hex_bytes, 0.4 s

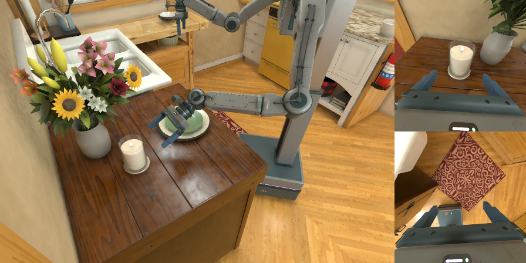R -108 563 1589, 0 100 0, 22 0 98, 110. L -158 627 648, -75 48 -46, -54 -2 84, 110. Camera 1646, 0 68 73, 100 1 0

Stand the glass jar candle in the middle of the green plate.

8008018008008008000008077FC845809812818000
